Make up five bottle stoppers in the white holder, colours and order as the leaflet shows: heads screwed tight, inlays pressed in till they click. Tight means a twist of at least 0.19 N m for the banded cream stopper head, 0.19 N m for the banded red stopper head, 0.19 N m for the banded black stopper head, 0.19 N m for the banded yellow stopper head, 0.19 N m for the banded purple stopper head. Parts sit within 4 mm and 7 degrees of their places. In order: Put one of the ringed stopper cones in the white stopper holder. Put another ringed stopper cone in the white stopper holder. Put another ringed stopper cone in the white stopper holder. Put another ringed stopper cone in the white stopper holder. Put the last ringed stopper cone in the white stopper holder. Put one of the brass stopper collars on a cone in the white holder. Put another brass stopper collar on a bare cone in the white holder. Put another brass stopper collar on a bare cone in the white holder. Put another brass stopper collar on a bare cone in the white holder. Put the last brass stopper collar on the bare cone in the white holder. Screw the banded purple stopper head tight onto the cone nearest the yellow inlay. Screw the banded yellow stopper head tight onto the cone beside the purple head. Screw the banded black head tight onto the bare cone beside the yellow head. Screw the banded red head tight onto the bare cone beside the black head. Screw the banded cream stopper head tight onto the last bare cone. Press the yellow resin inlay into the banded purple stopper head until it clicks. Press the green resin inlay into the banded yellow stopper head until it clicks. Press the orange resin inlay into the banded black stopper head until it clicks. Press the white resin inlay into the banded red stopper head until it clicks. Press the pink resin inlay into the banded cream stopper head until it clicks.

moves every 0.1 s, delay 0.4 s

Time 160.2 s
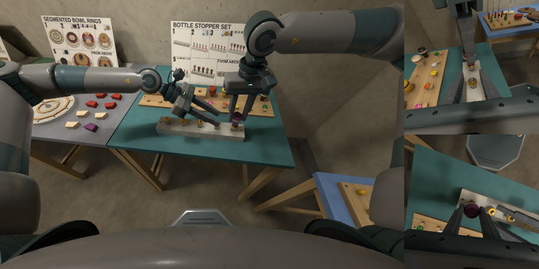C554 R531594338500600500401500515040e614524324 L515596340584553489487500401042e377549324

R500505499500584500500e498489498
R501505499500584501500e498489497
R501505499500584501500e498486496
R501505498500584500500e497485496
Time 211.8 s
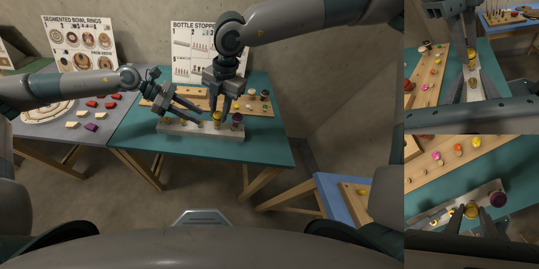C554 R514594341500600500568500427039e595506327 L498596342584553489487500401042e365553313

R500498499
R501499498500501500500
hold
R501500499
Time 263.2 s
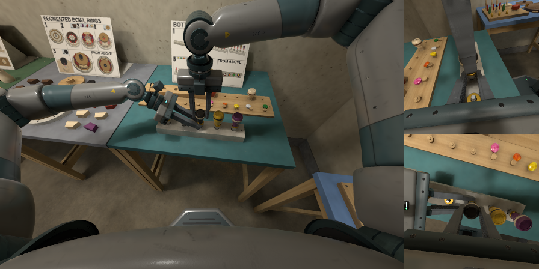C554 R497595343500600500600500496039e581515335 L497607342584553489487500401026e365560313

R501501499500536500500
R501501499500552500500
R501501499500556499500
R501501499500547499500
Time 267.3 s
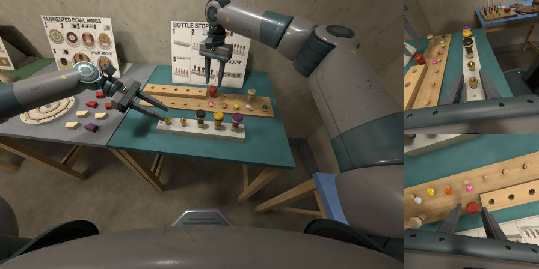C554 R513597400500600499407500537053e574538341 L463596347584553489487500401042e348557292

R501499498500499500500
hold
R501500499
R500505499
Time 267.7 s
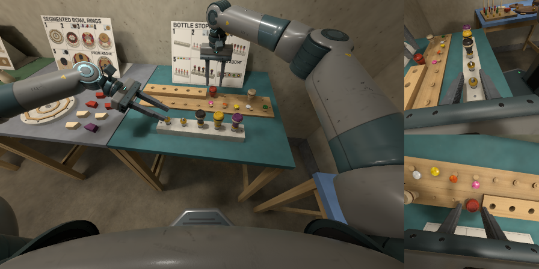C554 R513599401500600500401500514053e574539341 L463596347584553488486500401042e348557292

R499513498
R499520498
R500522498
R500519499
R501515499
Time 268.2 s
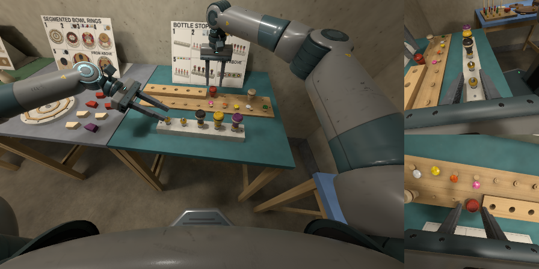C554 R513599401500600500401500513053e574539341 L463596347584553488486500401042e348557292

hold
R501505499
R501501499
R501500499500500500460
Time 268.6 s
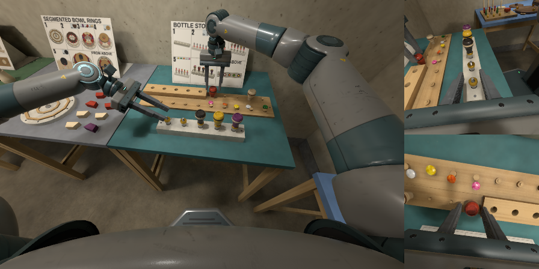C554 R513606401500600500401500513053e574543342 L463596347584553488486500401042e348557292

R501499499500500500460
R501499499500500500460
R501499498500500500490
R500499498500500501490
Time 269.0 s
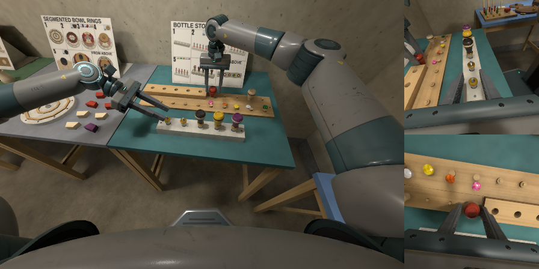C554 R513608401500600500401500513053e574544342 L463596347584553488486500401042e348557292

R501499498500500501490
R501499499
R501499499500500500500
hold
hold
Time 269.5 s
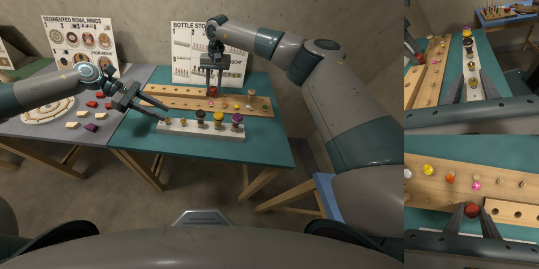C554 R513608401500600500401500513040e574544342 L463596347584553488486500401042e348557292

hold
hold
R501492499
R501484499500499500500
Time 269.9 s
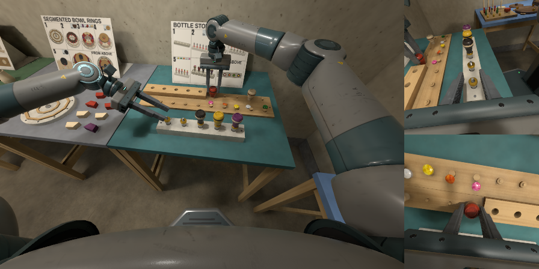C554 R513608401500600500401500513040e574544342 L463596347584553488486500401042e348557292

R499474497500494500500
R497467492500487500500
R490463480500478500500
R482462466500470500500
R474467452500464500500e503482497
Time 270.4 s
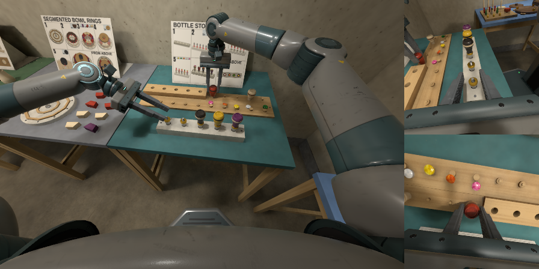C554 R513606401500600500401500513040e574544341 L463596347584553488486500401042e348557292

R469475443500461500500e501486498
R466481439499460500500e498488498
R465485436499459500500 L501499499
R465485435499459500500
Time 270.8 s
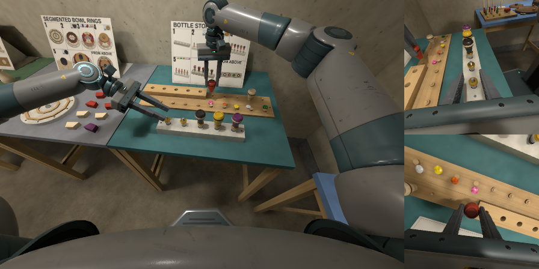C554 R509595395500600500401500490040e574538341 L463596347584553488486500401042e348557292

R465486435499459500500
R464486434499460500500
R464488435499460500500
R464490436499460500500
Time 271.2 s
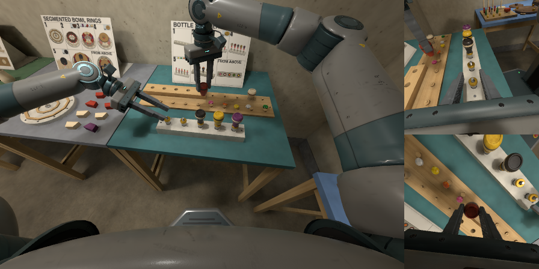C554 R499589377500600501414501450040e575533340 L463596347584553488486500401042e348557292

R467495441499461500500
R476504456499465500500
R486512472499472500500
R495513486499482500500
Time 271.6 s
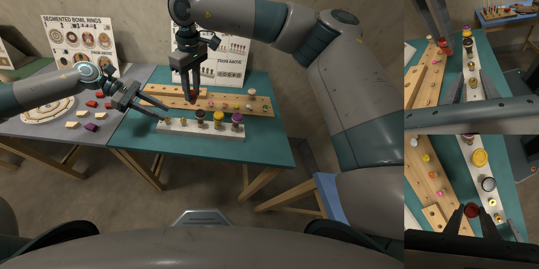C554 R486585356500600501447501415040e569530341 L463596347584553488486500401042e348557292

R499509494
hold
hold
hold
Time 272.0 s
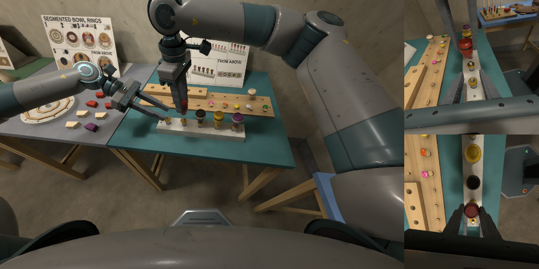C554 R480587345501600500475500403040e564531341 L463596347584553488486500401042e348557293

hold
R501503500
R500507500
R500509500
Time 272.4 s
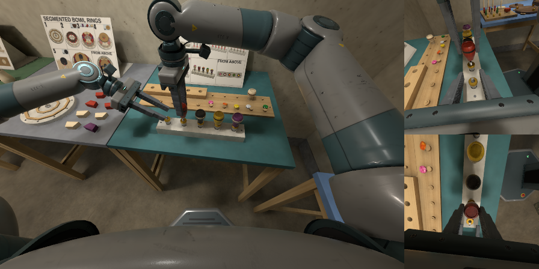C554 R480588344500600500480500402040e563533342 L463596347584553488486500401042e348557293

R500509499500500501500
R501508499
R501508499
R501507499
R501505499
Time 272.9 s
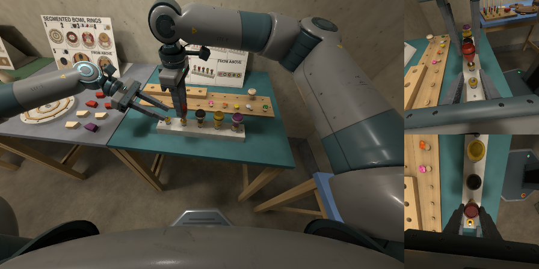C554 R479590345501600500480500402040e563535342 L463596347584553488486500401042e348557293

hold
hold
hold
R501503499500523500500
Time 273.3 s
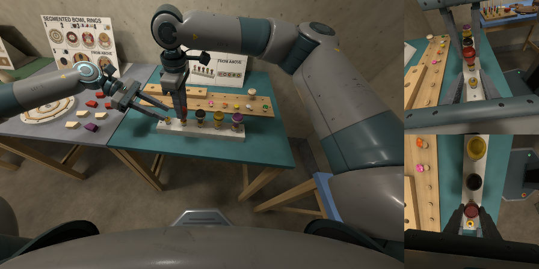C554 R479593345500600500480500402040e564536342 L463596347584553488486500401042e348557293

R501504499500546500500
R501505499500566500500e500493499
R501505499500575500500
R501505499500578500500
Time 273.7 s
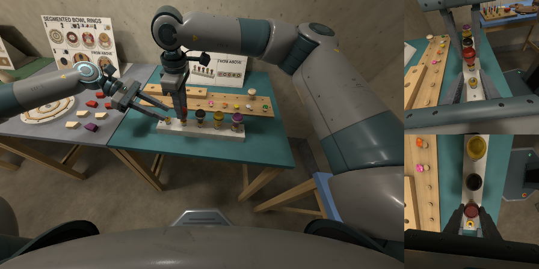C554 R479593345500600500480500402040e564537342 L463596347584553489486500401042e348557293

R501505499500579500500
R501505499500580500500
R501505499500580500500
R501505499500580500500e500490498
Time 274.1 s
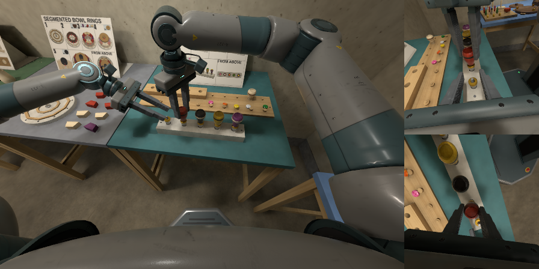C554 R479593345500600500432500427040e564534342 L463596347584553488486500401042e348557293

R501505499500580500500
R501505499500580500500
R501505499500581500500
R501505499500582500500
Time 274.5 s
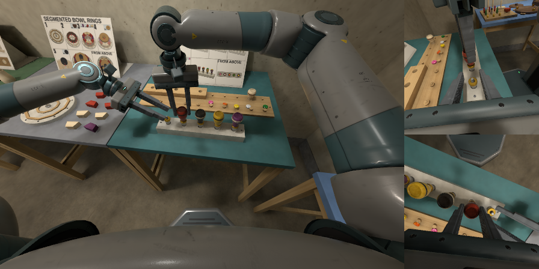C554 R479593345500600500400500501040e564531342 L463596347584553488486500401042e348557293

R501505499500583500500
R501505499500584500500e500487497
R502505499500584500500e500484496
R502505499500584500500
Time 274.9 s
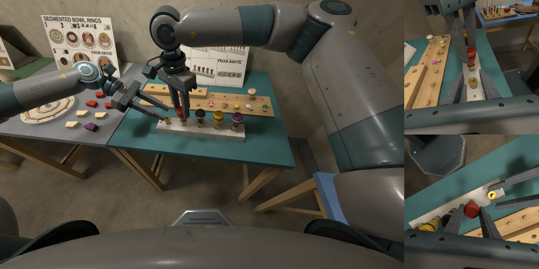C554 R479593345501600500434500575040e564526341 L463595347584553488486500401042e348557293

R502505499500584500500
R501505499500584500500
R501504499500584500500
R501504499500584499500
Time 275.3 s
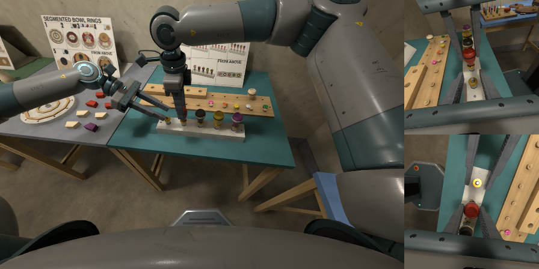C554 R479593345500600499515500599040e564522339 L463595347584553488486500401042e348557293

R501504499500584500500e494479493
R501504499500584500500
R501504499500584500500
R501504499500584500500
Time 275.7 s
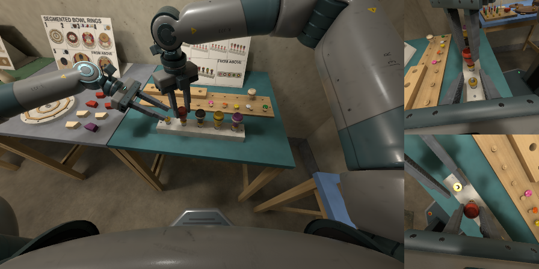C554 R479593345500600500586501552040e564516338 L463596347584553488486500401042e348557293

R501504499500584500500
R502503499500572500500
R502501499500552500500
R502500499500531500514
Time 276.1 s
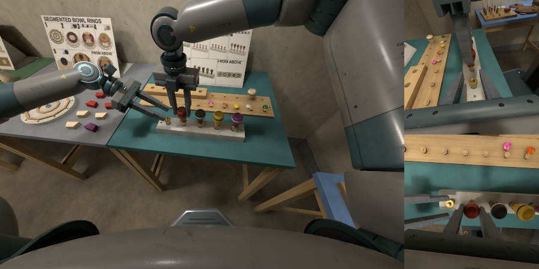C554 R479594345500600500590500457040e562507334 L463596347584553488486500401042e348557293

R501500499500516500510
hold
hold
hold
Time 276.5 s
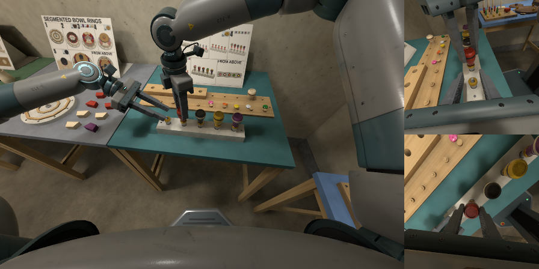C554 R479594345499600500544500410040e561502332 L463596347584553488486500401042e348557293

hold
hold
R501499499500475500500
R501498499500451500500
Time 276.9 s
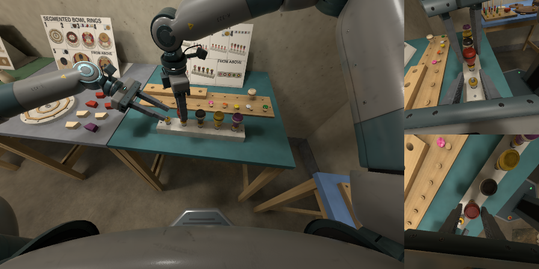C554 R479594345499600500531500405050e560501331 L463596347584553488486500401042e348557293

R501498499500430500500
R502499499500422500500e506525511
R502499499500419500500
R501499499500418500500
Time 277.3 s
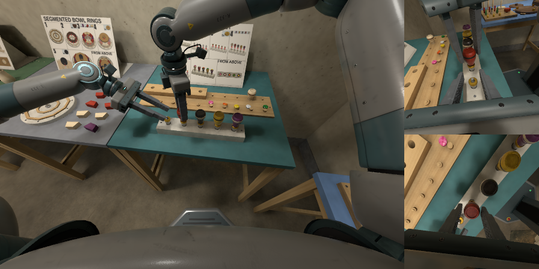C554 R479594345500600500548500412050e561503332 L463596347584553489486500401042e348557293

R501499499500417500500
R501500499500417500500
R501500499500417500500
R501499499500417501500
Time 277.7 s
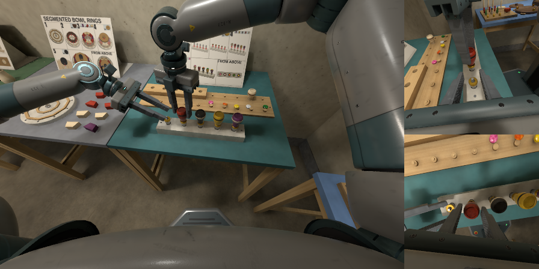C554 R479593345500600500597500477050e563510335 L463596347584553488487500401042e348557293

R501499499500417501500e502520506
R501499499500417501500
R501499499500417500500
R501500499500417500500
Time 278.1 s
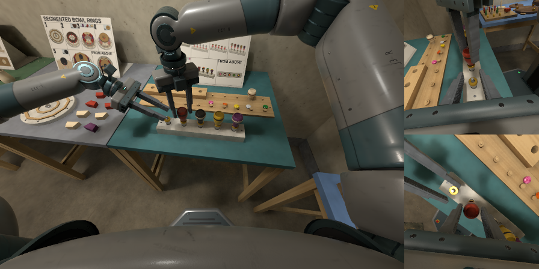C554 R479593345500600500580500560050e564517338 L463596347584553488487500401042e348557293

R501500499500417500500
R501500499500417500500
R501499499500418500500
R501499499500420500500e499514503
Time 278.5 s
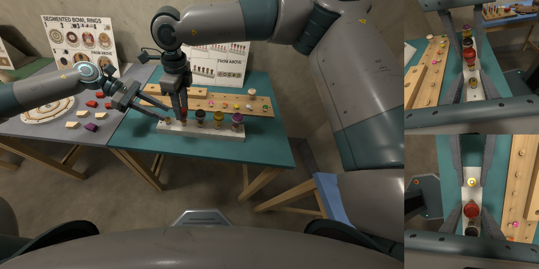C554 R479593345500600500516500599050e564521339 L463596347584553488486500401042e348557293

R501499499500421500500
R501499499500421500500
R501499499500421500500
R501499499500421500500
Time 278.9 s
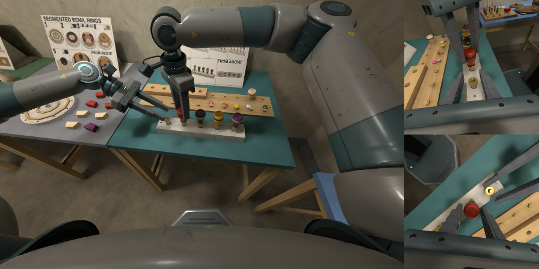C554 R479593345500600500427500568050e564528341 L463596347584553488487500401042e348557292

R501499499500421500500
R501500499500421500500
R501500499500421500500e499509501
R501499499500421500500
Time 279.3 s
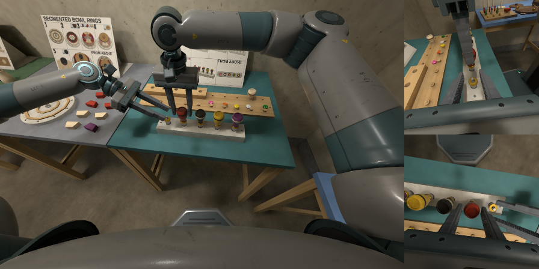C554 R480593345500600500400500492050e564532341 L463596347584553488486500401042e348557292

R500499499500431500500
R500499499500450500500
R501499499500471500460
R501499499501486500460
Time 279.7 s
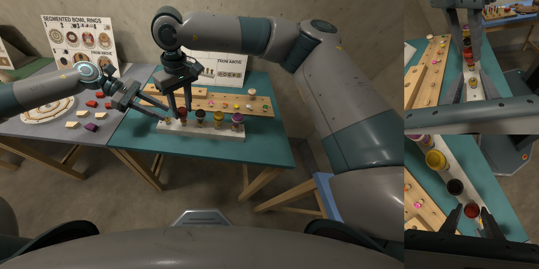C554 R480593345500600500439500421050e564535342 L463595347584553488486500401042e348556293

R501499499501494500460
hold
R501499499
R501499499500500500460
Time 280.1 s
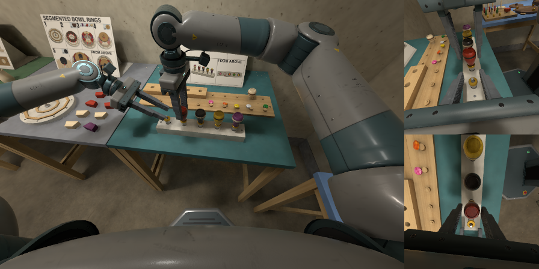C554 R479593345500600500478500402050e564536342 L463595347584553488486500401042e348556293

hold
hold
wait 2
R501502499500523500500e503485498
R501504499500547500500
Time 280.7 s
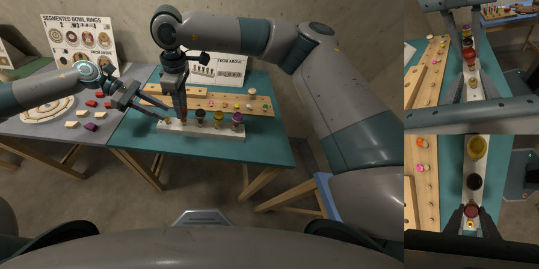C554 R479593345500600500480500402040e563536342 L463595347584553488486500401042e348556292

R501505499500566500500e502479497
R501505499500575500500
R501505499500578501500
R501505499500579501500
R502505499500580501500
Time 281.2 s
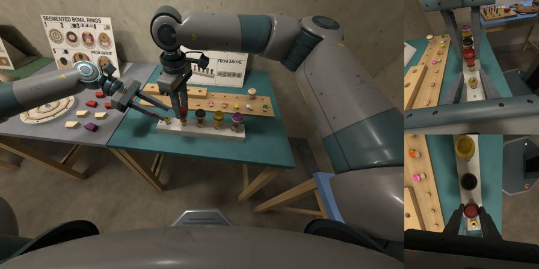C554 R479593345500600501447501415040e564532342 L463596347584553488486500401042e348557293

R502505499500581500500e500487497
R501505499500582500500
R501505499500583500500
R501505499500584500500
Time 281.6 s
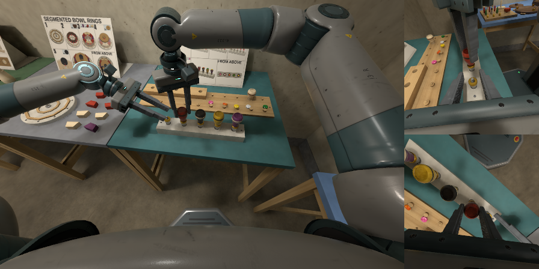C554 R479594345500600501402500481040e564528341 L463596347584553488486500401042e348557293

R501505499500584500500
R501504499500584501500e498486496
R501504499500583500500e498483495
R501504499500583500500
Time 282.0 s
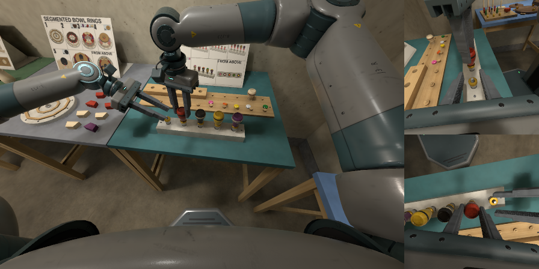C554 R479593345501600500422500562040e564522340 L463596347584553488486500401042e348557293

R501504499500583500500
R501504499500584500500
R501504499500584500500
R501504499500584500500e494479492
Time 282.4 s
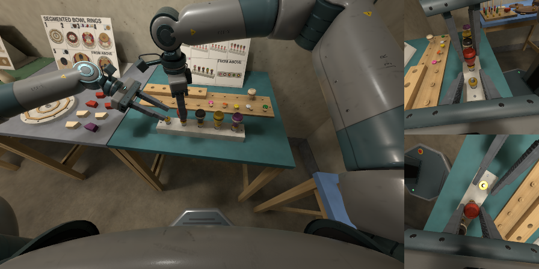C554 R479593345500600500487500599040e563518338 L463596347584553488486500401042e348557293

R501504499500583500500e493477491
R501504499500583500500
R502504499500583500500
R502504499500584500500
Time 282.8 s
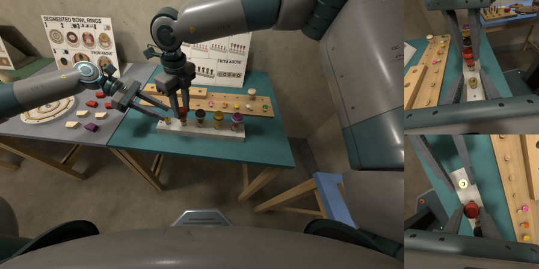C554 R479594345500600499576500565040e562511336 L463596347584553488486500401042e348557293

R502504499500584499500
R501504499500584499500e483473485
R501504499500583499500
R501503499500568499500
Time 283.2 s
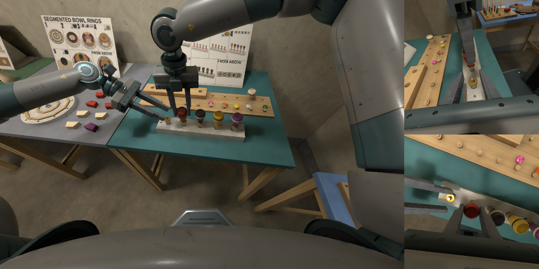C554 R479594345499600500599501484040e561503332 L463596347584553488486500401042e348557293

R502501499500548500515
R502500499500527500510
hold
hold
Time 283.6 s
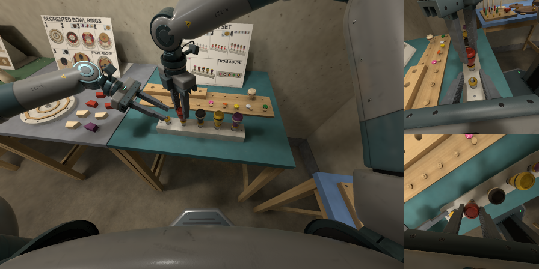C554 R479594345500600500553500415040e556494327 L463596347584553488486500401042e348557293

hold
hold
hold
hold
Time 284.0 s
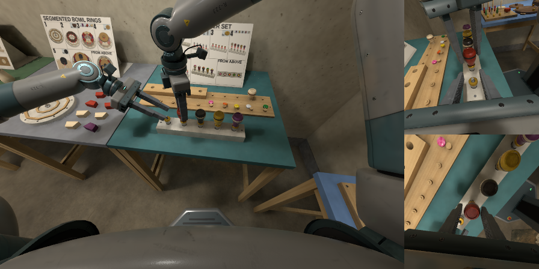C554 R480594345500600500532500405050e555491325 L463595347584553488486500401042e348556293

hold
R501498499500476500500
R501498499500451500500
R501498499500431500500
R501499499500422500500
R501499499500419500500
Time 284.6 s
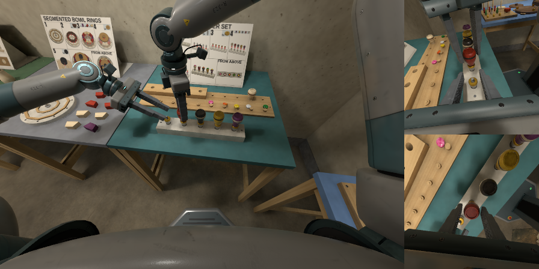C554 R480594345500600500532500405050e555491326 L463595347584553488486500401042e348556293

R501499499500418501500
R501499500500417501500e509529514
R501499500500417501500
R501500499500417500500
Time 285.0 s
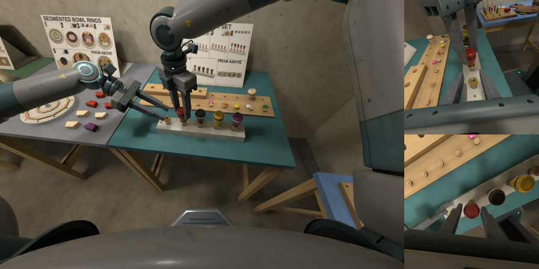C554 R480593345500600500578500438050e558497329 L463595347584553489487500401042e348556293

R500500499500417500500
R501499499500417500500
R501499499500417500500e503524509
R501499499500417501500
